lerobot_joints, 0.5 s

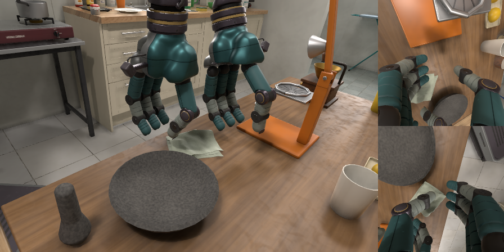R joints 1 66 21 68 -45 60 -108, 824 -23 75, -1 2 -100, -81 59 2, 31, tips 0 -31 232, 37 29 235, 0 28 235, -37 29 235. L joints -11 84 -25 27 20 56 121, 1033 -1 91, 26 -24 -93, 48 -81 34, 78, tips 0 55 232, 37 -52 234, 0 -52 235, -37 -53 235. Torso joints 80. Camera 863 -561 399, 4 86 -52, 100 -1 7
{"right_j1.pos": 0.9, "right_j2.pos": 66.2, "right_j3.pos": 20.8, "right_j4.pos": 68.2, "right_j5.pos": -45.0, "right_j6.pos": 59.9, "right_j7.pos": -107.6, "right_grip.pos": 15, "right_thumb_x.pos": 0.0, "right_thumb_y.pos": -31.0, "right_thumb_z.pos": 231.7, "right_index_x.pos": 36.8, "right_index_y.pos": 28.6, "right_index_z.pos": 234.7, "right_middle_x.pos": 0.0, "right_middle_y.pos": 28.5, "right_middle_z.pos": 234.7, "right_ring_x.pos": -36.8, "right_ring_y.pos": 28.8, "right_ring_z.pos": 234.8, "left_j1.pos": -11.1, "left_j2.pos": 83.6, "left_j3.pos": -25.1, "left_j4.pos": 27.2, "left_j5.pos": 20.3, "left_j6.pos": 56.5, "left_j7.pos": 120.8, "left_grip.pos": 39, "left_thumb_x.pos": 0.0, "left_thumb_y.pos": 54.6, "left_thumb_z.pos": 231.7, "left_index_x.pos": 36.8, "left_index_y.pos": -52.1, "left_index_z.pos": 234.2, "left_middle_x.pos": 0.0, "left_middle_y.pos": -51.7, "left_middle_z.pos": 234.7, "left_ring_x.pos": -36.8, "left_ring_y.pos": -52.7, "left_ring_z.pos": 235.0, "t1.pos": 79.9}

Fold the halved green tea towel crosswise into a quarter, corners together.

{"right_j1.pos": 0.7, "right_j2.pos": 66.1, "right_j3.pos": 20.9, "right_j4.pos": 68.5, "right_j5.pos": -44.8, "right_j6.pos": 60.1, "right_j7.pos": -107.4, "right_grip.pos": 16, "right_thumb_x.pos": 0.0, "right_thumb_y.pos": -30.9, "right_thumb_z.pos": 231.6, "right_index_x.pos": 36.9, "right_index_y.pos": 28.8, "right_index_z.pos": 234.6, "right_middle_x.pos": 0.0, "right_middle_y.pos": 28.8, "right_middle_z.pos": 234.9, "right_ring_x.pos": -36.9, "right_ring_y.pos": 29.0, "right_ring_z.pos": 234.7, "left_j1.pos": -7.5, "left_j2.pos": 81.3, "left_j3.pos": -25.7, "left_j4.pos": 28.4, "left_j5.pos": 20.0, "left_j6.pos": 60.5, "left_j7.pos": 122.3, "left_grip.pos": 39, "left_thumb_x.pos": 0.0, "left_thumb_y.pos": 54.7, "left_thumb_z.pos": 231.6, "left_index_x.pos": 36.9, "left_index_y.pos": -52.1, "left_index_z.pos": 234.1, "left_middle_x.pos": 0.0, "left_middle_y.pos": -52.2, "left_middle_z.pos": 234.3, "left_ring_x.pos": -36.9, "left_ring_y.pos": -52.6, "left_ring_z.pos": 234.9, "t1.pos": 79.9}
